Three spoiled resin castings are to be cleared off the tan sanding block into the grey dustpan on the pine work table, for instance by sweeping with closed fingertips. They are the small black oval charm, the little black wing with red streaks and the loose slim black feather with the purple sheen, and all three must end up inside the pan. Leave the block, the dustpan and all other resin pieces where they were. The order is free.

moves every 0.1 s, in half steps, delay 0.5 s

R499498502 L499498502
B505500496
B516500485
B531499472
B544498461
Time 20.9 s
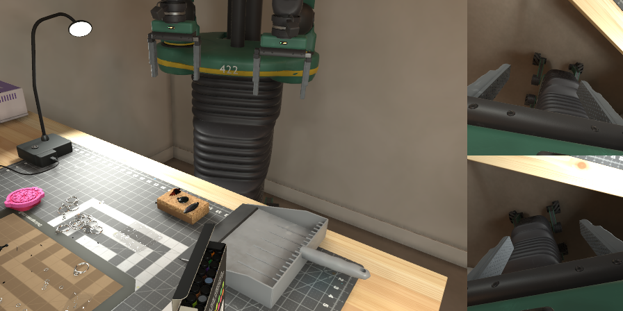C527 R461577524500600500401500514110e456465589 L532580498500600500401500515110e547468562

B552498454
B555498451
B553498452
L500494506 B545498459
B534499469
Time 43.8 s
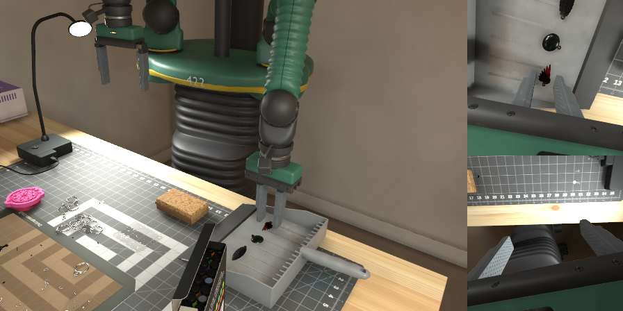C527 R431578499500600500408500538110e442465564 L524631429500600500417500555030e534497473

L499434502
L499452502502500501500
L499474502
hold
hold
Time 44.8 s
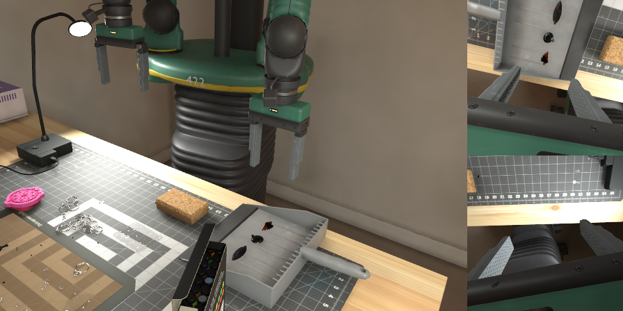C527 R431578500500600500408500538110e442465564 L524598429500600500417500555080e536480490

hold
hold
hold
hold
hold
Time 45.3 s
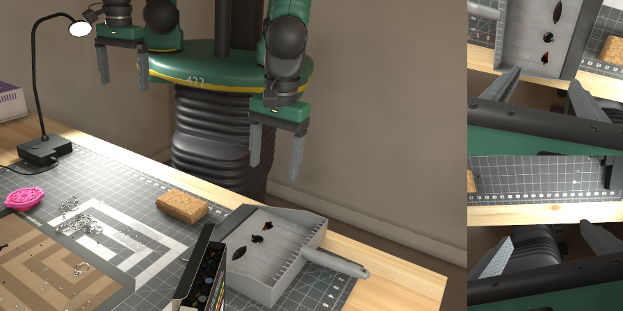C527 R431578500500600500408500538110e442465564 L524598429500600500417500555080e536480490

hold
hold
hold
hold
hold
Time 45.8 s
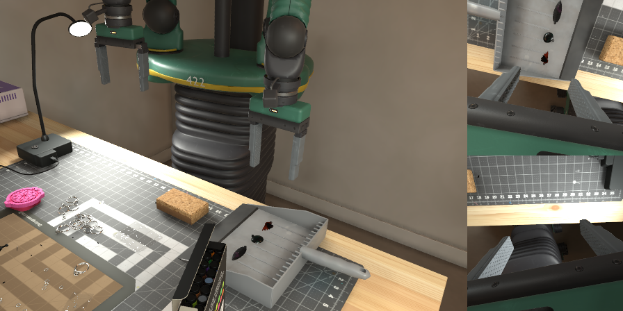C527 R431578500500600500408500538110e442465564 L524598429500600500417500555080e536480490

done
